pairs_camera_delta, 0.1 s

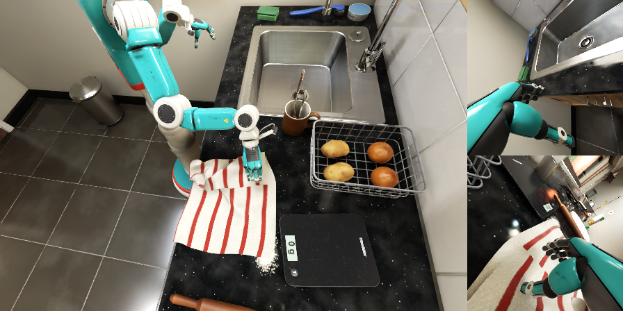R 70 42 628, 14 51 85, 7 85 -52, 50, tips 10 1 82, 14 61 83, 3 60 83, -8 61 80, -18 62 71. L -108 -427 805, 9 47 88, -81 54 -21, 63, tips 10 8 81, 14 -69 82, 3 -70 83, -8 -70 80, -19 -69 68. Camera 625, -9 -47 -88

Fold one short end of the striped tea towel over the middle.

R: position x=+20 y=-3 z=+15 rotation rx=+0.6 ry=-4.8 rz=+2.5 grip=-1 thumb thumb_x=+0 thumb_y=+0 thumb_z=+0 index index_x=+0 index_y=+0 index_z=+0 ring ring_x=+0 ring_y=+0 ring_z=+0 little little_x=+0 little_y=-1 little_z=+0 | L: position x=+0 y=+0 z=+0 rotation rx=+0.0 ry=+0.1 rz=+0.0
